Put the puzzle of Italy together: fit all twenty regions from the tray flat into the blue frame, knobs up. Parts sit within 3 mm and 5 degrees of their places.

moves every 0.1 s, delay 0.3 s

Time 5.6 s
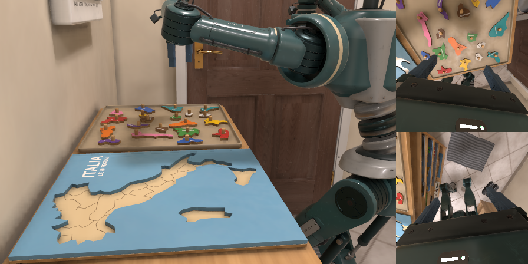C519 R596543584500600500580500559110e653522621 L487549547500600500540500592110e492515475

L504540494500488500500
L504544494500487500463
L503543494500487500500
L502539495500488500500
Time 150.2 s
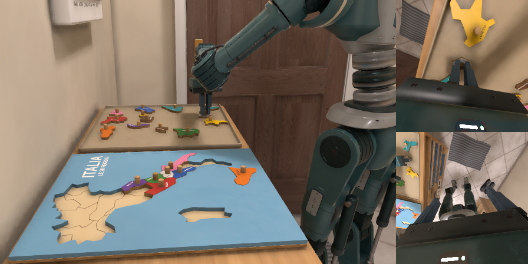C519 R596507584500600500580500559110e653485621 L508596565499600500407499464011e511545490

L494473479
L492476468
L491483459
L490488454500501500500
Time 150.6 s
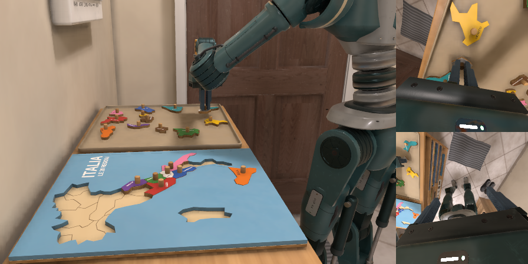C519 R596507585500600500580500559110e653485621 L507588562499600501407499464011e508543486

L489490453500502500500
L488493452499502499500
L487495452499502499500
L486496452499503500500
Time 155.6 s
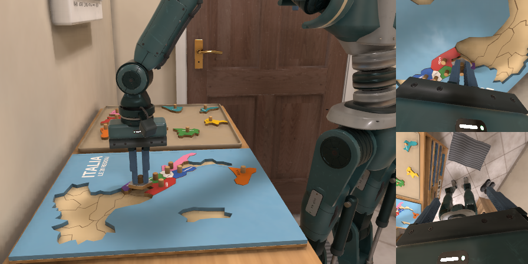C519 R596507584500600500580500559110e653485621 L473592420499600500401500483011e516475422

L500501500
hold
hold
hold
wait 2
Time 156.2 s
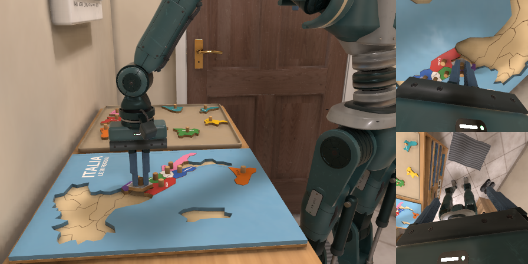C519 R596507584500600500580500559110e653485621 L473593420499600500401500483011e516476422

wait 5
L501501500
hold
L500501500
L500501500
L500501500
L500502500
hold
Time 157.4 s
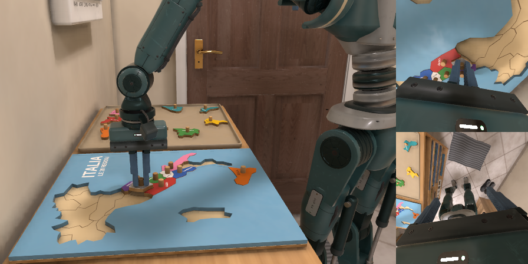C519 R596507584500600500580500559110e653485621 L473593420499600500401500483011e516476422

L500502500
hold
L501501501
L501502501
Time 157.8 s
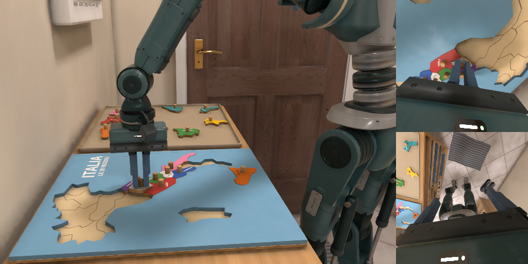C519 R596507584500600500580500559110e653485621 L473594420499600500401500483011e515477422

L500502501
L500502500
L500502500
hold
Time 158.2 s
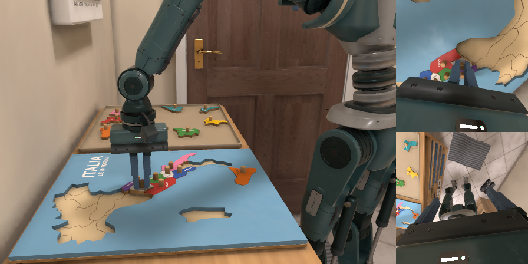C519 R596507584500600500580500559110e653485621 L473595420499600500401499483011e515477422

L500501500
hold
L500501500
L500500500
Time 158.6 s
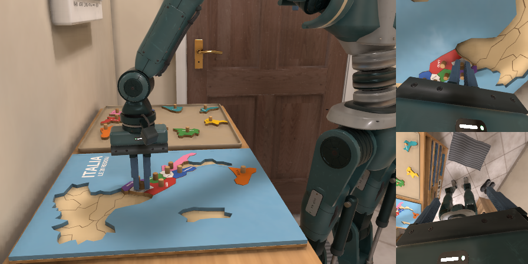C519 R596507584500600500580500559110e653485621 L473595420499600500401500483011e515478422

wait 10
L500500500500500500514
L500500500500500500508
hold
hold
hold
hold
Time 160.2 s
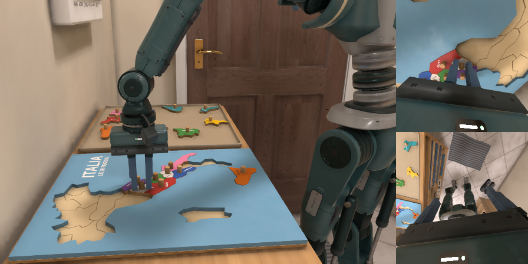C519 R596507584500600500580500559110e653485621 L473595420499600500401500483019e515478422

L500499500
L500497500
L500494500
L500490500
L500488500500500500504
L500487500
L500488500500500500508
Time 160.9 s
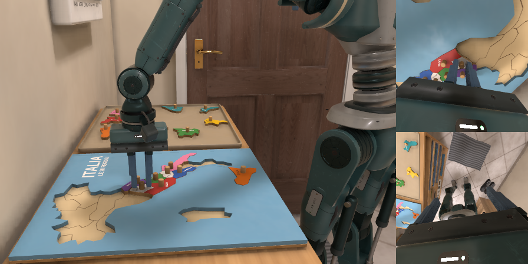C519 R596507584500600500580500559110e653485621 L473593420499600500401500483019e516476422

L500491499
L499494499
hold
hold
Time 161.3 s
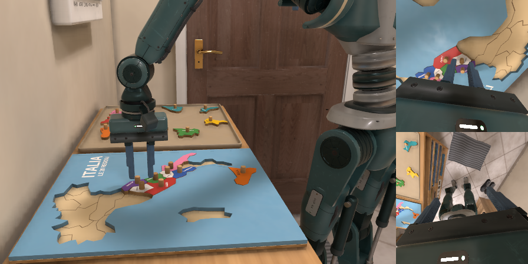C519 R596507584500600500580500559110e653485621 L473588420499600500401499483027e518472421

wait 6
B502499500
B511494500
B525486500
B537480500
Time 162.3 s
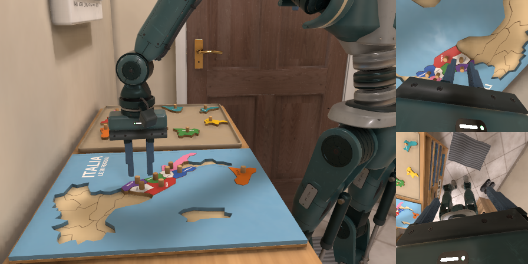C519 R596507584500600500580500559110e653485621 L473587420499600500401499483027e518472421

B541478500
B535481500
B522488500
hold
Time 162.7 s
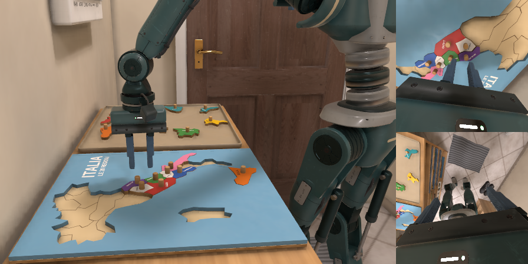C519 R594507600500600499580500559110e651485636 L471587435499600500401499483027e516472436

hold
hold
hold
hold
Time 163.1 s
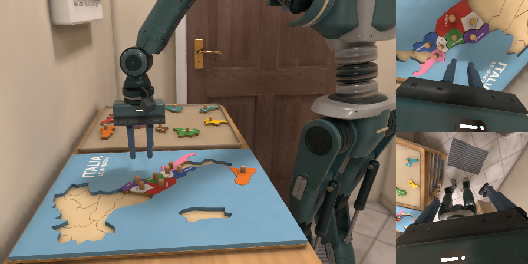C519 R593507606500600499580500559110e650485642 L470587441499600500401499483027e515472443

hold
L500500500
hold
hold
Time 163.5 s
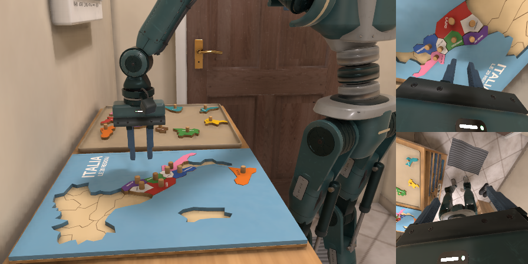C519 R593507606500600500580500559110e650485642 L470587441499600500401499483027e515472442

hold
hold
hold
hold
hold
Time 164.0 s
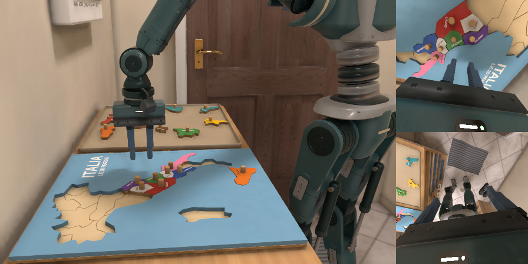C519 R593507606500600500580500559110e650485642 L470587441499600500401499483027e515472442

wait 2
Le503502497
Le506505493
Le508506490
Le509507490
Le509508490
Le510509490
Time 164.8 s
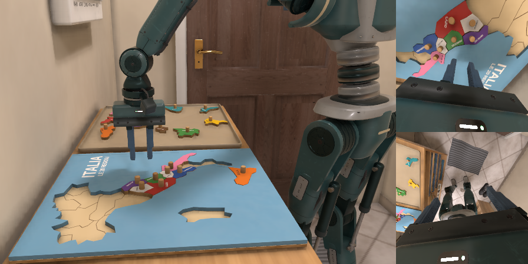C519 R593507606500600500580500559110e650485642 L470587441499600500401499483027e517474440

Le509509490
L501495503
L500487507
L501484518
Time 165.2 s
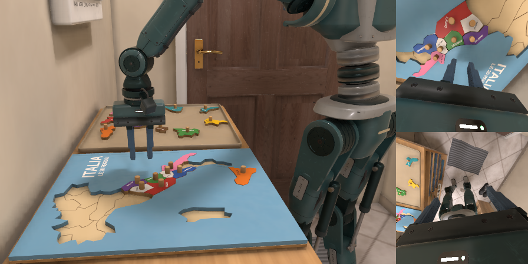C519 R593507606500600500580500559110e650485642 L470587441499600500401499483027e521477436

L502483531500499500500e503491501
L503485541500495500500
L503487546500490500500
L504490548500488500500
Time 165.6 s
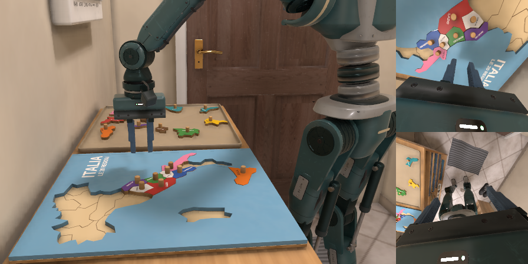C519 R593507606500600500580500559110e650485642 L470583445499600500401499483027e523475435

L504492549500488500500
L503493550501487500500
L503495550501487499500
L504496550500487499500
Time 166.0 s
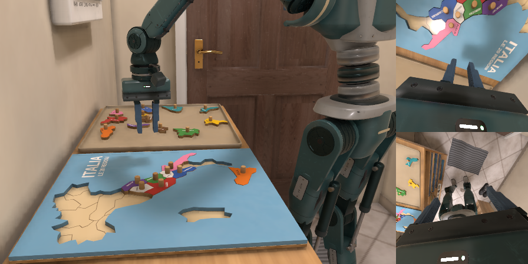C519 R593507606500600500580500559110e650485642 L472577463499600500404499472027e521472438

L504497549500487500500e484518508
L504497549500487500500
L504497549500487500500
L504499549500487500500
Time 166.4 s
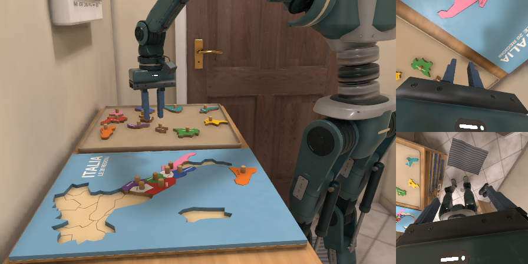C519 R593507606500600500580500559110e650485642 L473575487500600500412500453027e513476442

L503500550501487500500
L503499550501487500500
L505499548500487500500
L505499547500487500500
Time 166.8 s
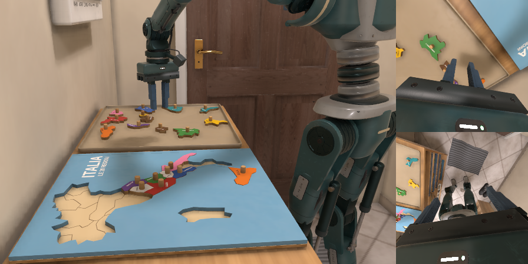C519 R593507606500600500580500559110e650485642 L475574507500600500422499437027e505487449

L504500547500488500500
L503500548500488500500
L503501550500487500500
L503501550500487500500
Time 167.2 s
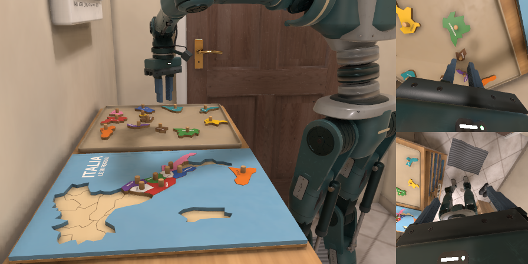C519 R593507606500600500580500559110e650485642 L476573528500600500435500424027e497501460

L503500551500488500500
L503499551500488500500
L504500550500488501500
L504501550501487501500
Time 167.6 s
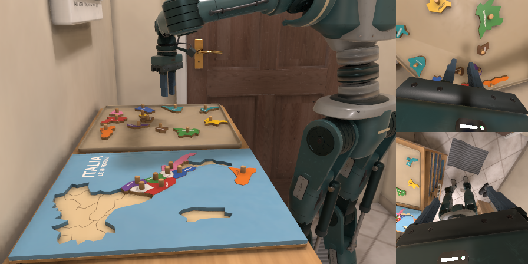C519 R593507606500600500580500559110e650485642 L477574549500600500451500413027e492514478

L503500550501487500500
L503501547500490500500
L504502543500493500500
L503502533500496501500
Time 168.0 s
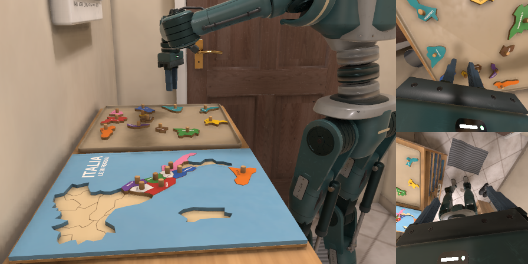C519 R593507606500600500580500559110e650485642 L479574570500600500467500405027e492520499

L502500524501498501500
L501500513
hold
hold
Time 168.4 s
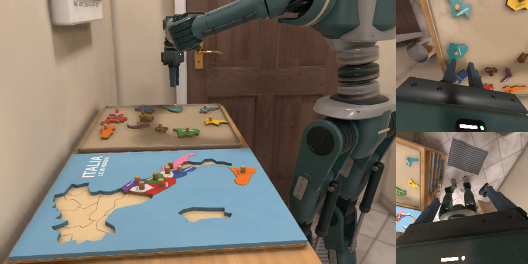C519 R593507606500600500580500559110e650485642 L480574587500600499477499403027e494522514

L500500500
hold
R500504500e500504500 L500504500e499501500
R500512500e500512500 L500512500e499508500
R500520500e500519500 L500520500e499516500
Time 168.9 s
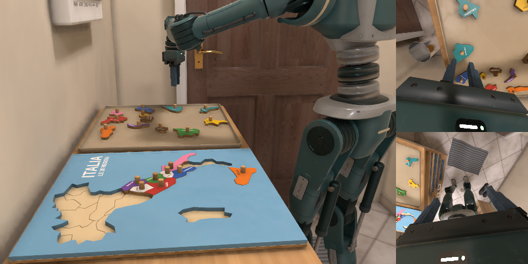C519 R593507606500600500580500559110e650485642 L480574589500600500477500403027e494522515

R500524500e501523500 L500524500e500522501
R500523500e501522500 L499523500e500522500
R500521500e500521500 L500521500e500521501
R500515500e499518500 L500515500e499519500
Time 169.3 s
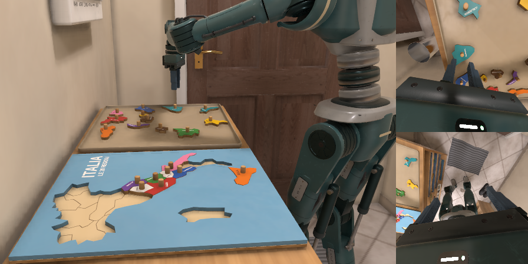C519 R593513606500600500580500559110e651492642 L480580589500600500477500403027e494528515

hold
hold
L500499500
hold
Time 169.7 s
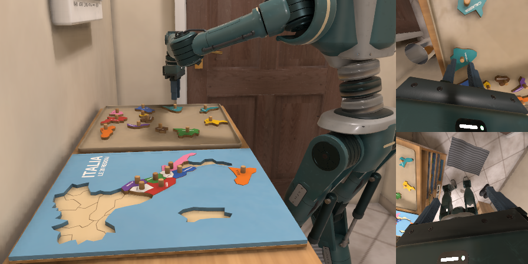C519 R593521606500600500580500559110e650499642 L480588589500600500477500403027e494535515

hold
hold
hold
hold
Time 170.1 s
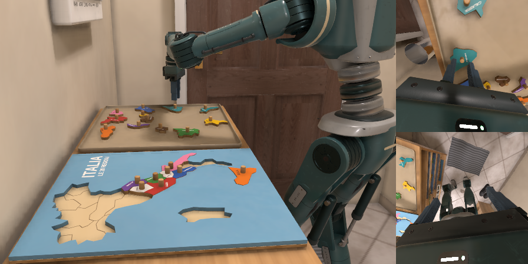C519 R593520606500600500580500559110e650499642 L480588589500600500477500403027e494535515

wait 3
L500501500
L500502500
L499503500
L499504500
L500505500
L501505500499500500500
